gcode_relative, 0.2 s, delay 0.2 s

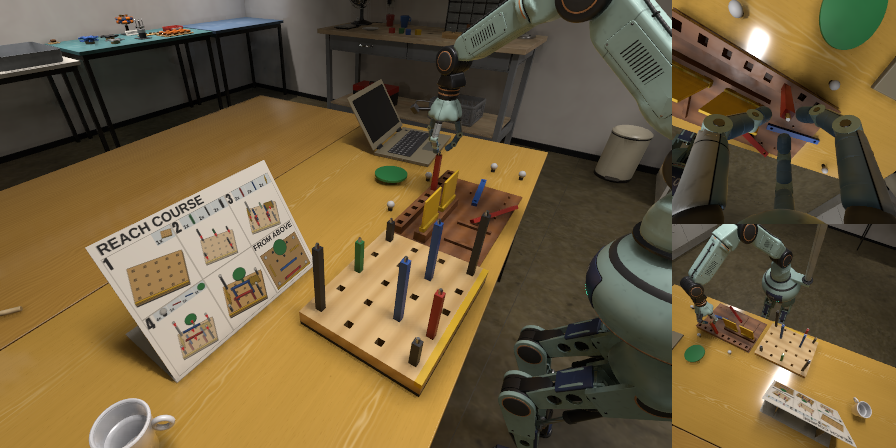R 525 -209 910, 1 0 -100, -3 -100 0, 33, tips 0 -25 146, 21 12 146, -21 13 146. Base. Camera 182 848 1373, 47 -67 -58, -82 -57 -1

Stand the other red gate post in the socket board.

G91 G1 X-0.1 Y0.0 Z-23.5 A0.0 B0.0 C0.0 S32.8
